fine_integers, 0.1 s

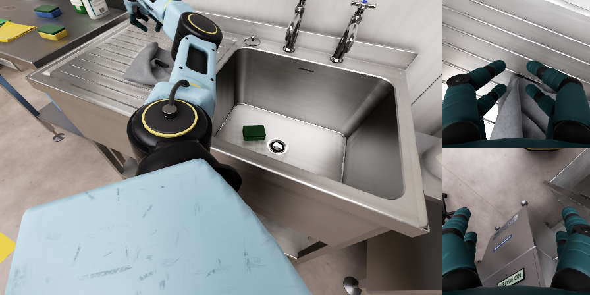R 417 -242 1034, 0 0 -100, 0 100 0, 112, tips 19 -66 131, 19 66 131, -19 66 131, -19 -66 131. L 106 878 1002, 22 53 -82, 92 -39 -1, 25, tips 18 21 131, 19 -21 131, -19 -22 131, -19 21 131. Camera 76 71 1302, 20 56 -80, 94 -34 0
41732,-24155,103354,3,-31405,40,11170,1858,-6589,13114,1857,6580,13117,-1857,6577,13118,-1857,-6575,13119,10623,87752,100219,-22667,-14947,-6997,2526,1844,2052,13060,1857,-2095,13054,-1857,-2161,13106,-1857,2139,13062

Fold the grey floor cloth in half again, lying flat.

41832,-24166,103310,8,-31398,9,11170,1858,-6583,13116,1857,6567,13123,-1857,6567,13123,-1857,-6567,13123,11585,84450,102465,-18846,-18034,-6110,2536,1840,2057,13057,1857,-2102,13048,-1857,-2150,13111,-1857,2154,13076
